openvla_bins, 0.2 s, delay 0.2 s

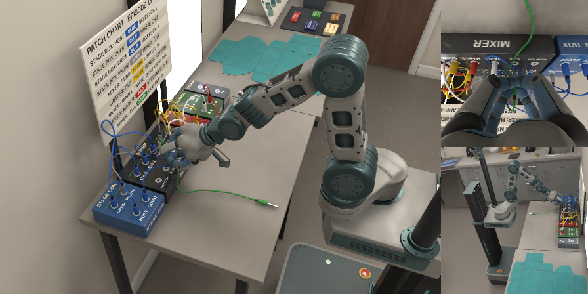R -141 23 1126, -68 32 66, -70 -3 -71, 7, tips 0 -7 157, 11 0 158, 0 19 156, -18 0 156. Base. Camera 1758, 2 -73 -68

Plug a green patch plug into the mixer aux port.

127 130 131 128 128 128 0 128 128 128 128 128 128 128 128 128 128 128 128 128 128 128
